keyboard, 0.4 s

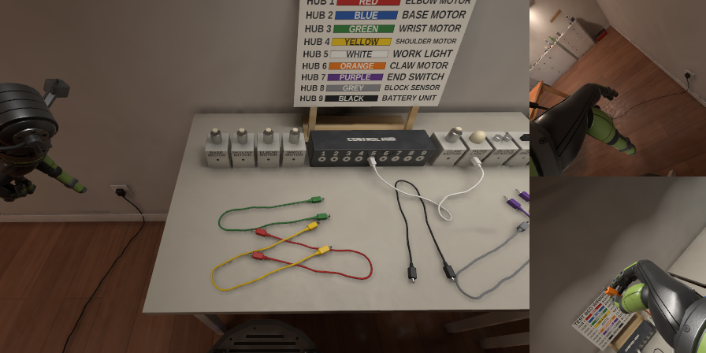R 509 -74 293, -60 27 75, 78 1 63, 5, tips 14 37 124, 25 58 126, 5 57 125, -10 43 56, -22 42 51. L -426 402 286, 0 100 3, 100 0 -1, 96, tips 15 12 123, 23 -106 124, 6 -106 125, -10 -40 66, -21 -39 60. Base. Head 0 52. Camera 550, 0 79 62, 100 0 0

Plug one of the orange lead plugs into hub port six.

R> d34 f73 s11 k6 e4 l5 x5
